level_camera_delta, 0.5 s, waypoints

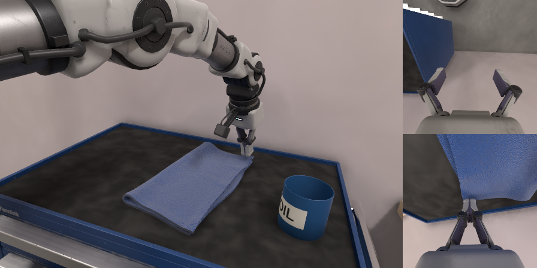R 131 279 633, 20 94 27, -81 0 59, 0. L -610 123 661, 0 100 0, -94 0 34, 96. Camera 321, 2 36 93, 100 -5 0

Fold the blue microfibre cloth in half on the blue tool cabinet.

R501518501501500500501 L500500499500500500500
